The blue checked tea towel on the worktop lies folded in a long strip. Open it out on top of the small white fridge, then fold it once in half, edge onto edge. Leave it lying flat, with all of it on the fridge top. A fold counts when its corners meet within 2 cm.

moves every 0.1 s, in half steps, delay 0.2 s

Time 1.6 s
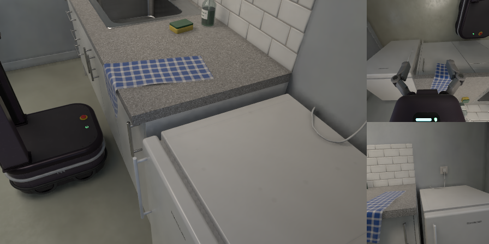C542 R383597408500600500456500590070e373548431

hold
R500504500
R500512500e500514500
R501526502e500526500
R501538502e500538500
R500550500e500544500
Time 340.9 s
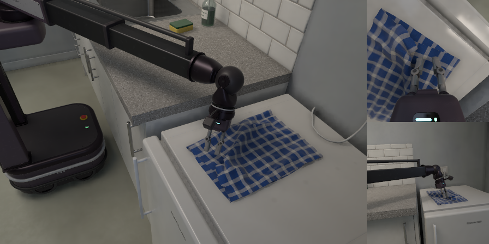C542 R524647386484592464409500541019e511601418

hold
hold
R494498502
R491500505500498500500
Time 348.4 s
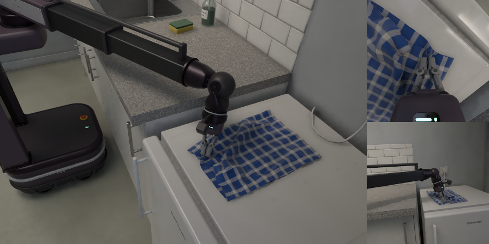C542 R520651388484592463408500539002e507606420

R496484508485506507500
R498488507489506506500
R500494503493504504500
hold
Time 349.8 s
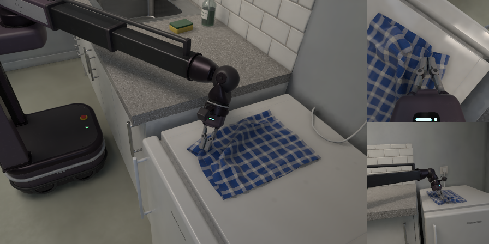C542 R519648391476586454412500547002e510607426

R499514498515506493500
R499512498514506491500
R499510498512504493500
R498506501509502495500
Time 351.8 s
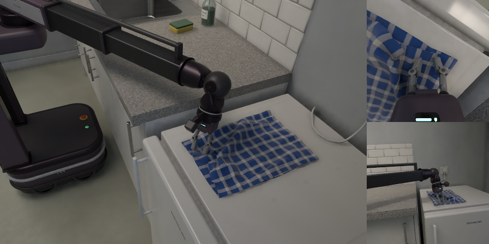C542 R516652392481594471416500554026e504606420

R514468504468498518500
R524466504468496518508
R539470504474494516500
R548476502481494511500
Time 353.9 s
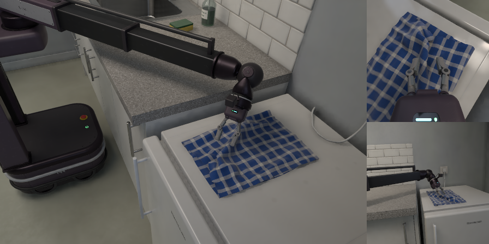C542 R534645394467572439412500548034e528609435

R507512496509506495500
R509520492515508493500
R508526494519508489500
R505528496523506486500
R500526497524504485500
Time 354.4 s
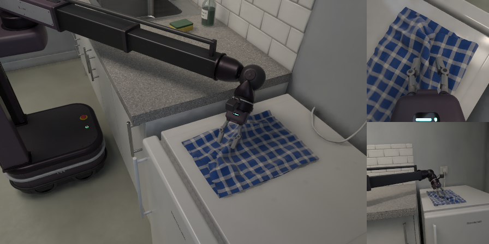C542 R535647393467577445414500551031e529609431

R499518496519502489500
R499512498514500491500
R500508500
R500504500503500497500
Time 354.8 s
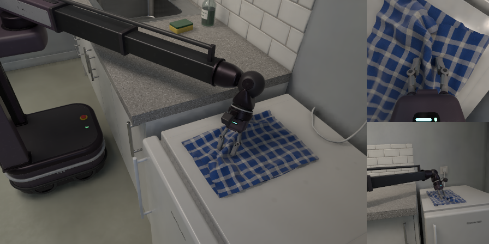C542 R535652392473587459416499554031e527609424

hold
R503504500502500499497
hold
R503504500500500500496
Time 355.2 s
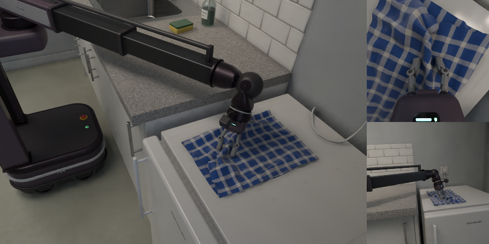C542 R535653392475589462416500554032e526610423

hold
R502504499
hold
hold
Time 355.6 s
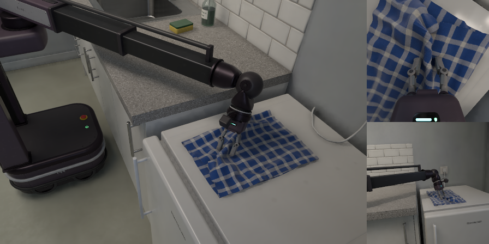C542 R535653392475589461415500553029e526610423

R500504500502500499500
R498506501503500497507
R497506503
R495506504503502497512
R495506504
R494506502504500499506
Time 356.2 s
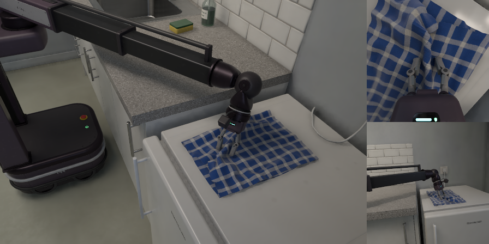C542 R534653392476590462415500553035e525609423

R494506502504500499500
R495506504504500499506
R494506505506500498500
R494506502506498498506
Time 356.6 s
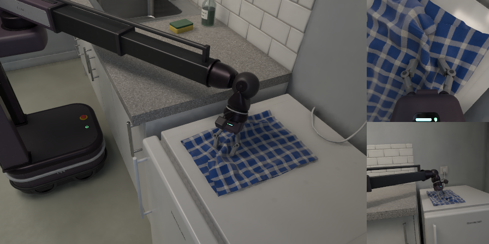C542 R533653393478591464416501554047e523609423

R494506502506498498500
R494506502506500498505
hold
R500502500503500500500
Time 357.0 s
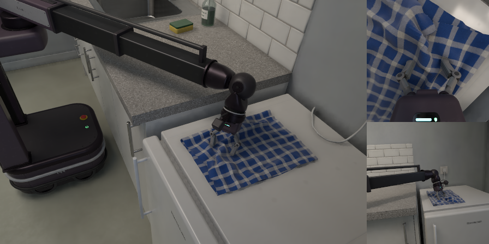C542 R532654394480592467416501554060e521609423

R500502500
hold
hold
R500496500492500506500
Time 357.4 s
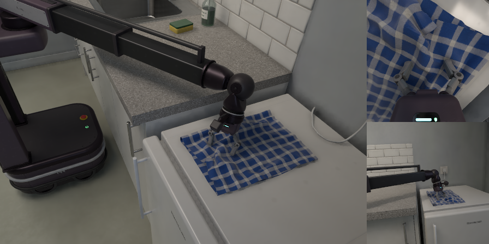C542 R531655394481593470416500554065e520609422

R501488502485500510500
R503478503476500515500
R501468502468500521500
R500462497465500524500
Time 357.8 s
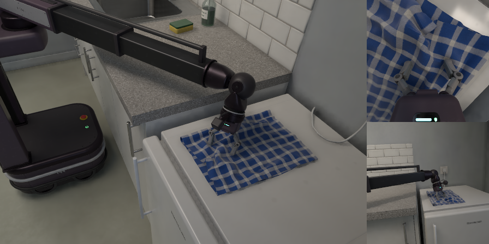C542 R532654394478591465416500554064e521610424

R495458491468502524471
R488458479471506521500
R486464470474508516500
R484478469485508510500
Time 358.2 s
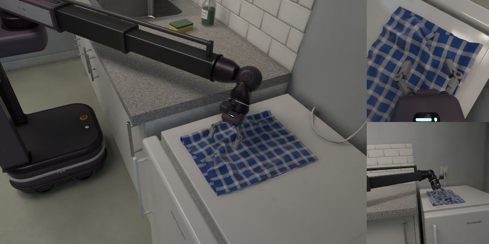C542 R531647393464576446416499554064e527610432

R488490473494506505500
R493494485498504501500
hold
hold
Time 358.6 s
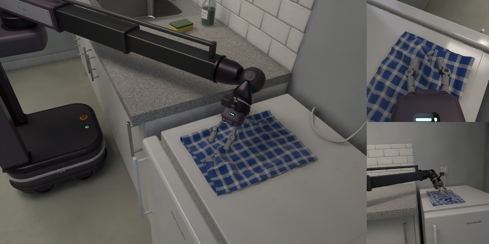C542 R528642387455566439419499559036e528609429

R501502494500500497500
R501506489501502492500
R502512483503502487500
R502516480506502485500
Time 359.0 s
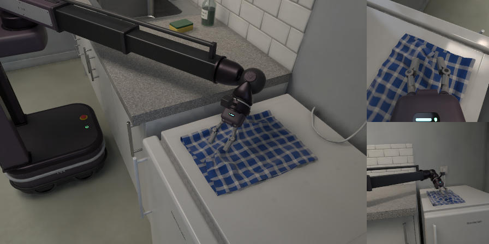C542 R528642386455566439420500559036e528609428

R499520483508504485500
R498522491511504485500
R496522498514502488500
R494520499516502492500
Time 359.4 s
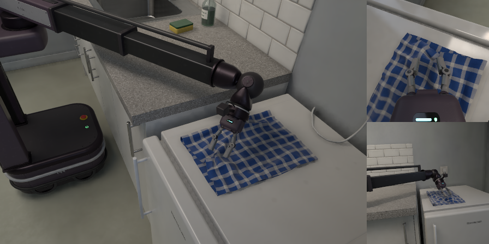C542 R528645383461572443421506562036e526609423

R493520501519504492500
R494518502519504492500
R494518502519504492500
R495516504516504492500
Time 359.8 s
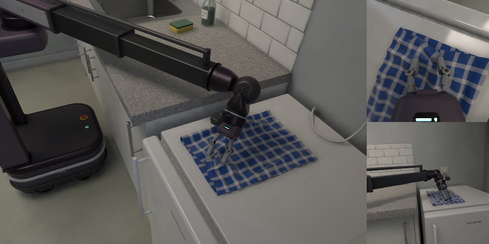C542 R527649382465581453423504564036e523610419

R495514504514502491500
R497510503511502494500
R497504500
hold
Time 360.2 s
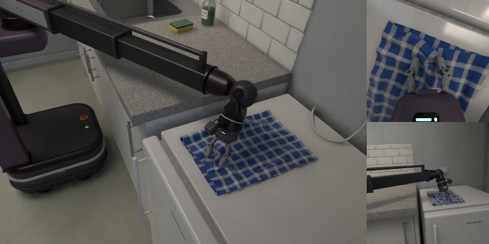C542 R526653383469588464425501566036e520609414

hold
R497506500503500497500
R496508501505500496505
R494508502506500498500
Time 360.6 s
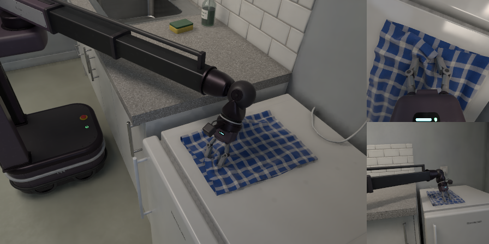C542 R526653383470589466425500566036e519609413

R494508502504500499509
R495510504506500501500
R495510504507500499513
R495510504507500499500
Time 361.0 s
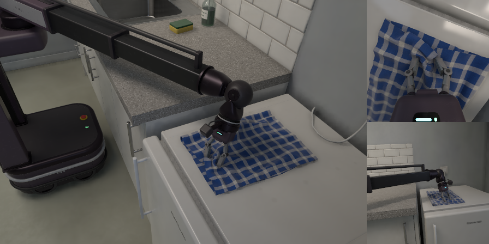C542 R525653384473591467425502566038e518609413

R497508503507500499505
R497506505507500499500
R497506505506500498503
R494506505506498498500
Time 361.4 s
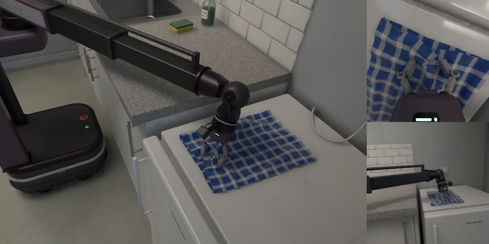C542 R524654384475592471425501567056e515609412

R495506504506498498503
R497504503504500499500
hold
R500500500503500500496
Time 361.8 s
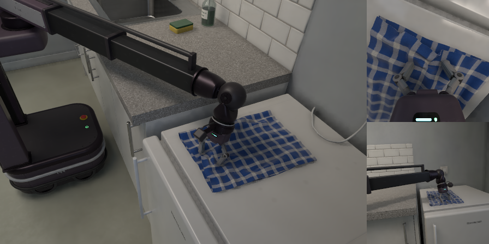C542 R522655385478594474425500566065e513610412

R500500500500500500500
R501496502494500505500
R501492502488500510496
R504482502480500517514
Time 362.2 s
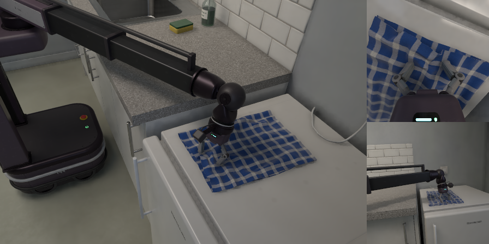C542 R522655385478594475425500566065e513609412

R504474505475500523500
R505468509472502526500
R503466513474504525460
R502466527475506523460
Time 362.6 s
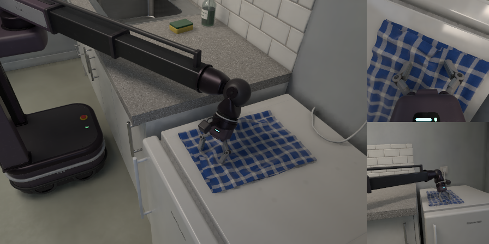C542 R523652386468587463425500566069e518609417

R501468536477508519460
R501476533482508513460
R500482526488508507468
R499490511
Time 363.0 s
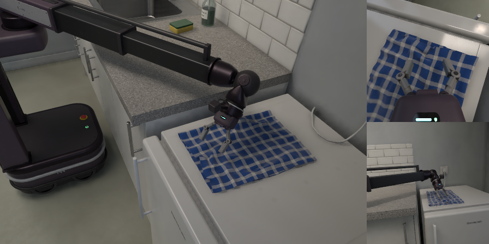C542 R523645391453573450428501569053e525610428

R500496503
hold
hold
R510500512497498497508
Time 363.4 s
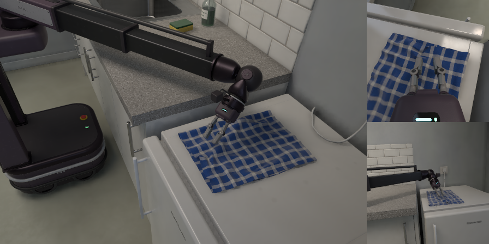C542 R523643394449569448430502572022e527609432

R523502528495494494500
R539502543494492492500
R549502550493490488500
R553502552493490488500
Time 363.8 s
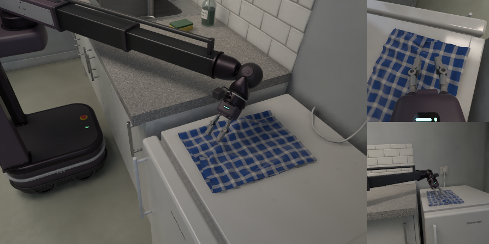C542 R527643398452569445429506570029e527609435

R556500555494490489500
R559500552495492491500
R559500549495492491500
R560500547496494493500
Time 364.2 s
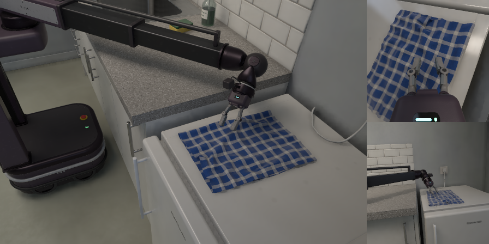C542 R538643409462569439425515564030e533609448

R558500545496494493500
R549500537496494495500
R535500526497496497500
R519500513
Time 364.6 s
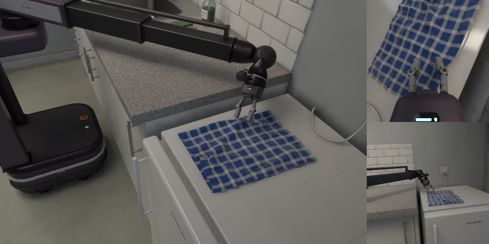C542 R551643419469569435423521560030e542609459

hold
hold
hold
hold
R500504497505494503484
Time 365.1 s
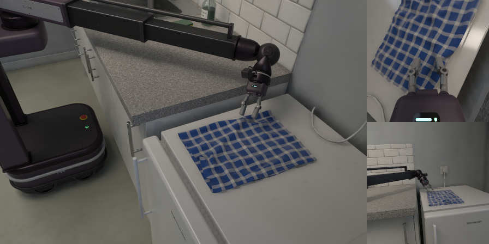C542 R554643422470569434422522559030e546609463

R503510495511488507500
R504514492516484507500
R504520492522482508500
R502522493525482505500
R502526496527486501500
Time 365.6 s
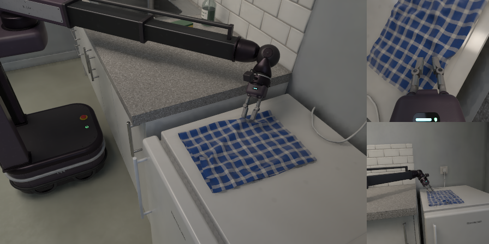C542 R555645421472573437418515554014e545610461

R499526498527490498500
R497524500526494497500
R496518501522498498500
R498512501516498500500
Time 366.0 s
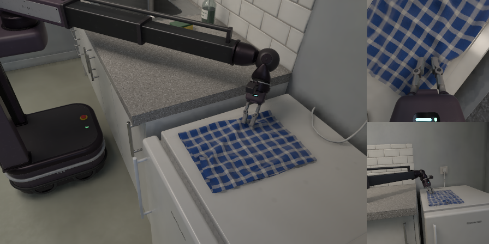C542 R555650420477583450412504547014e543609454

R498506501
R500504503504500499500
R497506503
R494506502502500499508
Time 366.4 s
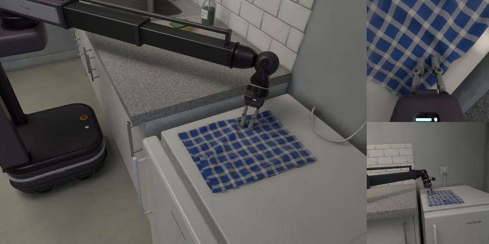C542 R554652420479589459411500546014e542609450

R493506504
R493506504504500499514
R494506502
R494508502504500499510
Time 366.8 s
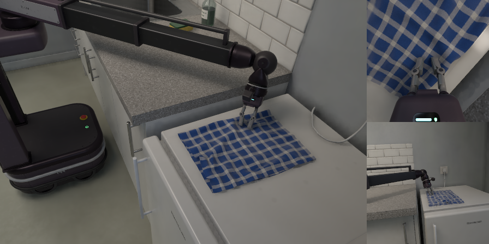C542 R553652421480589460411500546020e541610450

hold
R498506501506500501508
R497508503506500501500
R497506503507500499507
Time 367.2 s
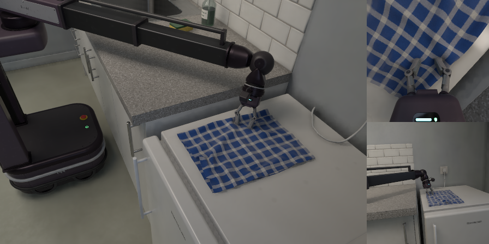C542 R552653421481590461411501546036e539610450

R497506503506502498500
R497506500506502498507
R497504500504500499500
hold
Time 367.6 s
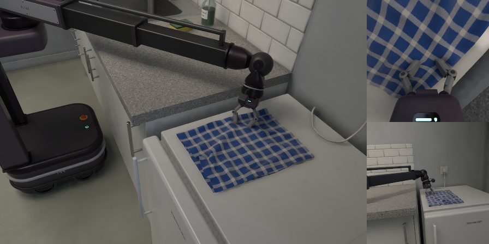C542 R551654422482592465411500546048e538609449

R500500500500500500496
hold
R502494499493500504500
R503488500485500507490
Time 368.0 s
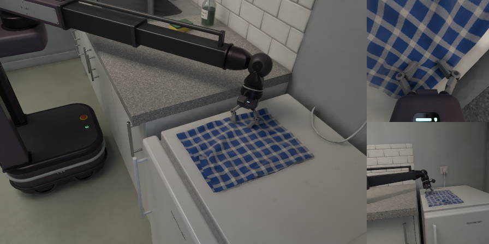C542 R551655422483593467411500546055e537610448

R503480503476500512500
R500470503469500516505
R499464498466500518500
R496462495467500517500
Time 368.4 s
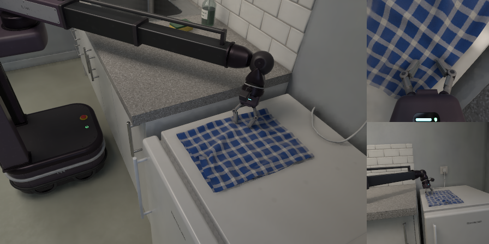C542 R551652422478588458411500546046e539609452

R494466492475500513500
R494474492481500511500
R496484493
R500494497496500501500
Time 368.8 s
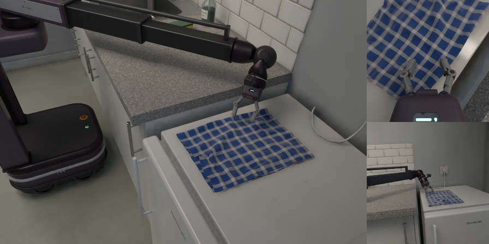C542 R550645421469573440411500546054e542610460

hold
hold
hold
R486498486500504500480
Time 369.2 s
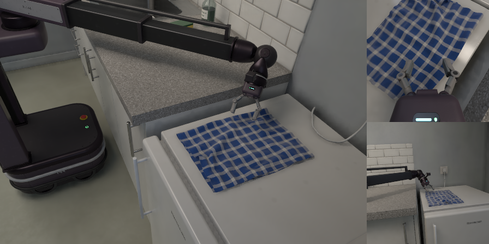C542 R550643420467569436411500546058e543610460

R472498469499508498500
R456498451497512497500
R446498438496516495500
R439500433496518495500
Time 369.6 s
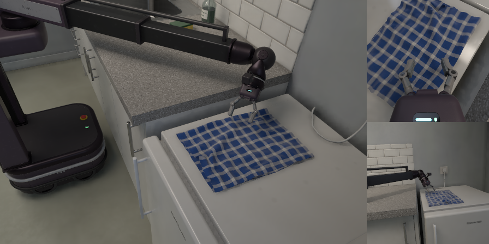C542 R546643416465569437413501549049e541610457

R439502433498520494500
R439504433499522493500
R440506431501522492500
R440508431501524492500
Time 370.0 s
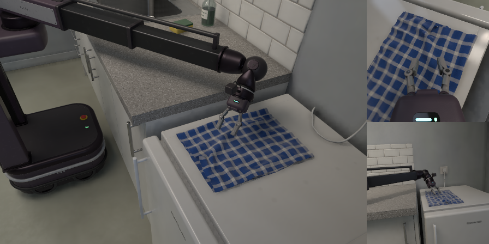C542 R533643402459569441421506561038e532610444

R442510434505526493500
R458514449512526493500
R472520466516526492500
R484520484516518492500
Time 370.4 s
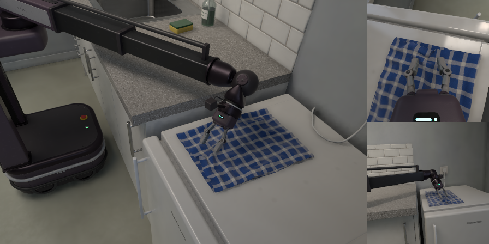C542 R521645387453574451434508575038e523610426

R493518495515508490500
R498514501511504491500
R498510501509502492500
R500510500509502492500
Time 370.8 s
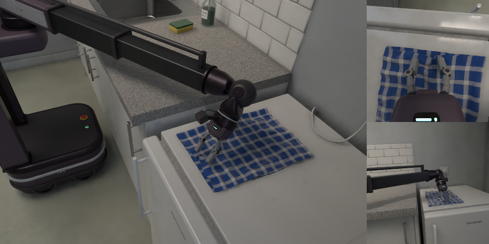C542 R518649384454582465443503582038e520610415

R499510498508502491500
R497510500509502490500
R498510501509502490500
R500508500506502492500
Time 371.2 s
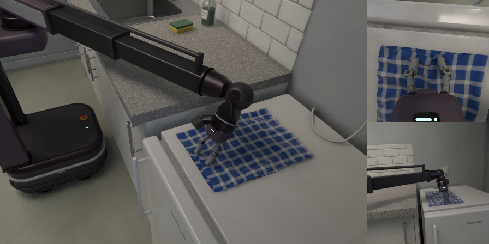C542 R518652384459586471444501583038e518610413

R500508500506500495500
R498504501503500497500
R500504500
R500504500500500500497
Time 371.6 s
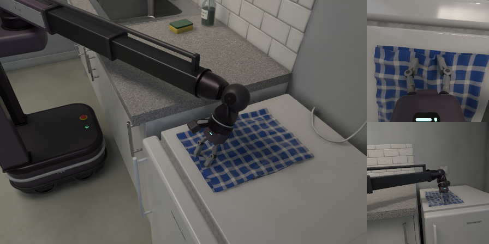C542 R517653384463590476445500583039e515609410

hold
R502504499500500500496
R502504499500500500514
hold
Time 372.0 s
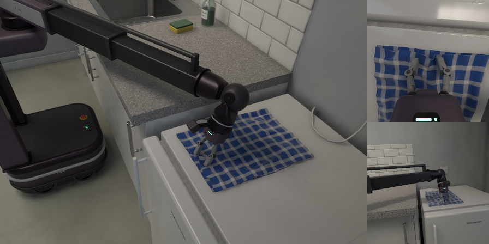C542 R517653384463590475445500583037e515609410

R500504497500500500497
R500500497500500500490
hold
R500500500
